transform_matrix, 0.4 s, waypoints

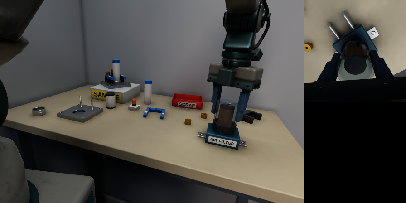R 366 -402 941, 0 0 -100, -69 -72 0, 54. Camera -85 -248 1109, 94 8 -32, 10 -99 4
matrix: 0.723 -0.691 0.003 0.366 -0.691 -0.723 0.000 -0.402 0.002 -0.002 -1.000 0.941; gripper: 0.054

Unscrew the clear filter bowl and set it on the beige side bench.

matrix: 0.628 -0.778 -0.001 0.363 -0.778 -0.628 0.002 -0.404 -0.002 0.000 -1.000 0.944; gripper: 0.067
